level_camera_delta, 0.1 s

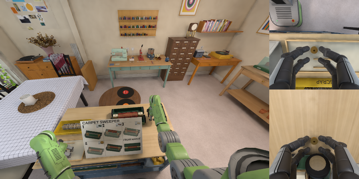R 162 781 488, 0 100 0, 11 0 -99, 23, tips 19 -20 146, 18 19 147, -18 19 147, -18 -19 147. L -486 768 186, 0 100 0, -100 0 -7, 24, tips 19 20 147, 18 -20 147, -18 -20 147, -18 20 147. Base. Camera 1703, 0 65 76, 100 0 0

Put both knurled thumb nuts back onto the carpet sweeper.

R498505500500500500499t500501500i500499500m500499500r500501500 L500506501500500500499t500499500i500501500m500500500r500499500 B500500500
